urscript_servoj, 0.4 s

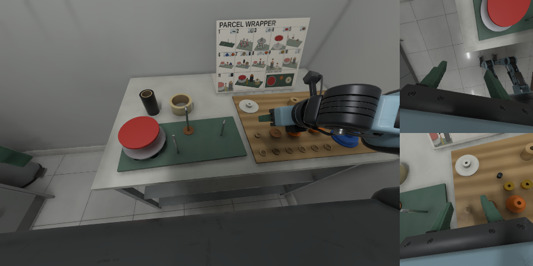R joints 116 70 -87 138 -128 74 -111, 486 -269 114, 62 5 -78, 8 -100 0, 58. L joints 131 77 -65 134 -66 108 -141, 339 328 241, 9 -4 -99, -38 -92 0, 80. Torso joints 355. Base. Head -5 54. Camera 204 -6 446, 58 -5 -81, -8 -100 0
servoj([2.0310, 1.2193, -1.5250, 2.4164, -2.2320, 1.2926, -1.9319]) # right
rq_move(120) # right
servoj([2.2858, 1.3513, -1.1325, 2.3390, -1.1591, 1.8894, -2.4613]) # left
rq_move(69) # left
set_torso([0.355])
set_base([0.000, 0.000, 0.0000])
set_head([-0.0805, 0.9492])

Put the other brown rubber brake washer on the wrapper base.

servoj([1.9052, 1.3569, -1.5705, 2.3710, -2.3662, 1.1420, -1.9561]) # right
servoj([2.2854, 1.3512, -1.1330, 2.3384, -1.1600, 1.8900, -2.4620]) # left
set_base([0.000, 0.000, -0.0001])
